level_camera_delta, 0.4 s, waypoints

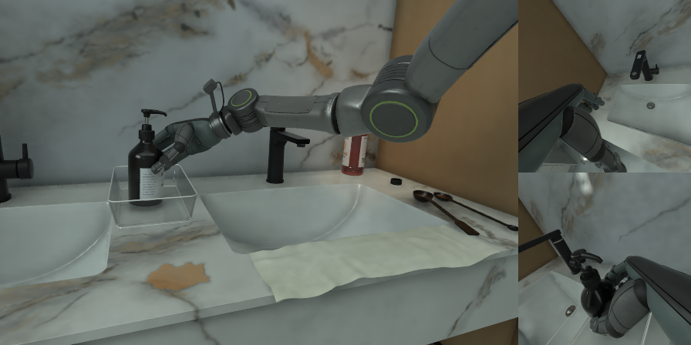R -233 169 715, -60 61 -51, -65 0 76, 66, tips 17 14 148, 25 98 149, 5 98 149, -15 91 144, -33 94 130. L -361 -129 287, 0 100 0, 91 0 -41, 114, tips 18 13 147, 25 -124 148, 5 -124 149, -15 -125 145, -33 -123 122. Camera 1085, 1 25 97, 100 -4 0

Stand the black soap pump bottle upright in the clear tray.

R500499500500500500503t500498499i500500500m500502500r500502500l500502500 L500500500500500500500
